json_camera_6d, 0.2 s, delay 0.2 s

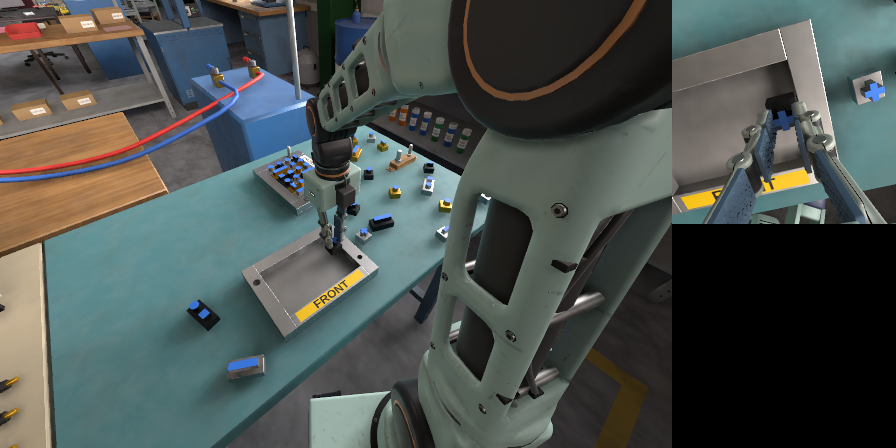R -6 29 620, 0 70 72, 78 -45 43, 19. Base. Camera 542, 0 -69 -72
{"arm": {"position": [-0.006, 0.029, 0.620], "rotation": [-0.622, -0.559, 0.548, 0.783, -0.448, 0.432], "gripper": 0.019}, "base": [0.000, 0.000, 0.000]}

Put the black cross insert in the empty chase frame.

{"arm": {"position": [-0.005, 0.039, 0.633], "rotation": [-0.622, -0.560, 0.547, 0.783, -0.448, 0.431], "gripper": 0.009}, "base": [0.000, 0.000, 0.000]}
